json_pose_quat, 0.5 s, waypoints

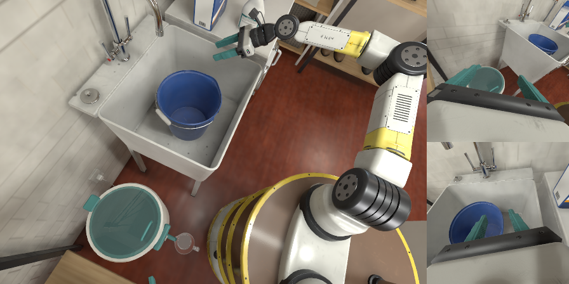R 641 -534 425, 76 22 -61, 28 -96 0, 57. L 523 286 394, 63 -58 -51, -68 -73 0, 110. Camera 477 92 1038, 3 -40 -92, -90 -40 14
{"right": {"position": [0.641, -0.534, 0.425], "rotation": [0.062, -0.888, -0.126, -0.438], "gripper": 0.057}, "left": {"position": [0.523, 0.286, 0.394], "rotation": [0.180, 0.810, -0.318, 0.459], "gripper": 0.110}}

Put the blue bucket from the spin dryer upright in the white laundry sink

{"right": {"position": [0.641, -0.534, 0.428], "rotation": [0.063, -0.888, -0.126, -0.438]}, "left": {"rotation": [0.181, 0.810, -0.318, 0.459]}}
